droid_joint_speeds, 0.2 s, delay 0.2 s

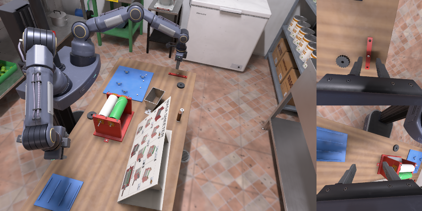R joints 10 35 -56 76 23 90 -83, 354 -492 206, -15 40 -91, -31 85 42, 72. L joints 11 63 -10 43 -11 69 -9, 645 365 79, 0 0 -100, -4 100 0, 36. Torso joints 545. Base. Camera 766 -819 933, -13 67 -73, 96 27 8

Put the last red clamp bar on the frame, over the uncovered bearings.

[0.00, 0.00, 0.00, 0.00, 0.00, 0.00, 0.00, 0.34, 0.06, 0.26, 0.01, -0.28, 0.01, 0.01, -0.02, 0.67, 0.000, 0.000, 0.000, 0.00]
